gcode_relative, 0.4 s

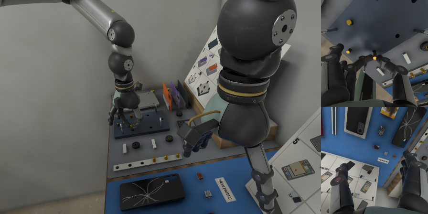R 398 -220 193, 0 0 -100, 0 100 0, 126, tips 0 -75 145, 23 74 147, 0 74 147, -23 74 147. L 401 188 46, 0 0 -100, 44 -90 0, 4, tips 0 13 144, 23 -78 145, 0 -10 146, -23 -78 145. Base. Camera 188 -349 464, 46 71 -53, 82 -57 -5

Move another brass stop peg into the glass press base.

T2 G91 G1 X3.2 Y3.4 Z-4.2 A0.0 B0.0 C0.0 S0.0
